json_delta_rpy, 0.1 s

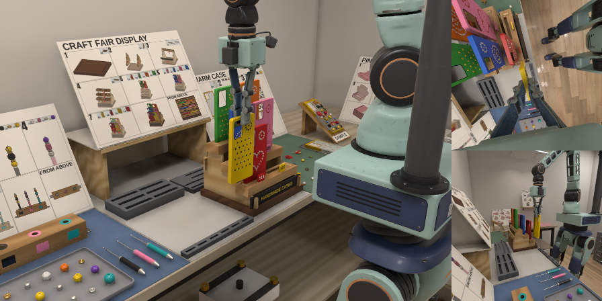R 378 42 274, -1 -1 -100, -100 0 1, 8. Base. Camera -320 854 575, 64 -69 -34, -73 -68 0

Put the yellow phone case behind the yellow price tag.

{"arm": {"position": {"x": -4.1, "y": -19.8, "z": 1.6}, "grip": 0.00}}
